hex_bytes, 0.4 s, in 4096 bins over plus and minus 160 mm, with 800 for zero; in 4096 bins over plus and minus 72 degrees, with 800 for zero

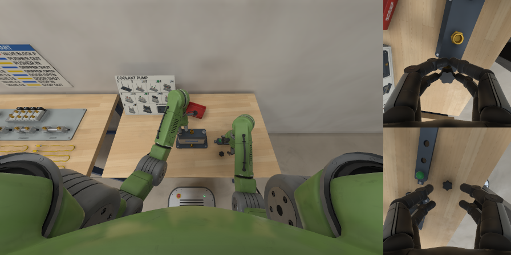R 219 714 281, 0 100 0, 35 0 -94, 48, tips 18 -32 146, 18 32 147, -18 32 147, -18 -32 147. L -57 664 378, 0 100 0, 25 0 -97, 0, tips 18 10 142, 18 -4 139, -18 -23 146, -18 24 146. Base. Head 0 60. Camera 857, 0 87 50, 100 0 0

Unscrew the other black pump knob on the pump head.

8008008008008008009EA8008008008008008008008008008008008007F77D680080180168AFFF8008017F78007FC7FD8008027F98008007FA800800800800800
